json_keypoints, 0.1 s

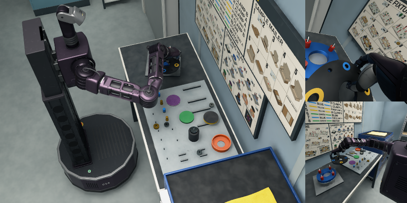R 540 -35 142, 12 7 -99, 90 41 14, 43, tips 13 11 104, 21 67 105, 5 67 105, -9 36 47, -18 35 42. Base. Camera 129 -1400 1577, 12 61 -78, 96 -28 -7
{"arm": {"points": [526.3, -43.1, 260.9, 511.8, -47.8, 137.7, 569.0, -21.8, 146.3], "thumb": [13.2, 11.0, 104.3], "index": [20.5, 67.2, 105.3], "middle": [5.2, 66.9, 105.3], "ring": [-8.9, 35.7, 47.0], "little": [-18.3, 34.8, 42.4]}, "base": [0.0, 0.0, 0.000]}

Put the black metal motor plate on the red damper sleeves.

{"arm": {"points": [526.6, -35.4, 261.3, 518.3, -37.3, 139.1, 562.3, -16.8, 145.7], "thumb": [15.4, 40.9, 96.3], "index": [18.7, 50.3, 102.3], "middle": [5.2, 51.3, 101.0], "ring": [-8.6, 35.5, 46.9], "little": [-18.0, 34.8, 42.4]}, "base": [-0.2, -0.1, 0.000]}
